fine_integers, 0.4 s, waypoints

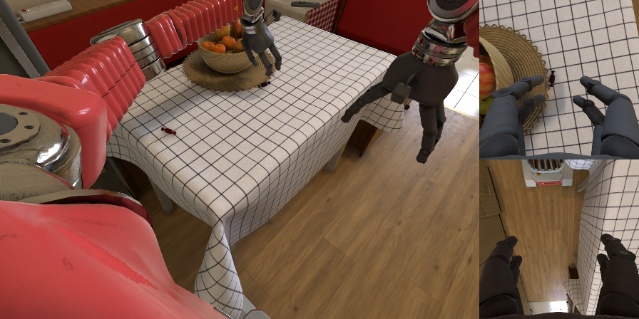R 535 98 210, 0 0 -100, 0 100 0, 126, tips 18 -74 147, 18 74 147, -18 74 147, -18 -74 147. L 691 526 110, 42 -2 -91, -18 -98 -6, 56, tips 18 40 147, 18 -32 147, -18 -32 147, -18 32 147. Camera 93 54 545, 45 45 -77, 70 -71 0
53498,9823,21026,13,-31409,2,12610,1842,-7381,14668,1842,7362,14674,-1842,7362,14674,-1842,-7363,14674,69109,52630,10981,-30326,2999,-6704,5627,1842,4019,14693,1842,-3208,14690,-1842,-3208,14690,-1842,3208,14690

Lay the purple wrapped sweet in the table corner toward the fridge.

53493,9826,21041,14,-31408,3,12610,1842,-7381,14669,1842,7362,14675,-1842,7362,14675,-1842,-7362,14675,72956,53346,8285,-29928,3244,-7546,4561,1842,3245,14695,1842,-2907,14688,-1842,-2907,14688,-1842,2906,14688
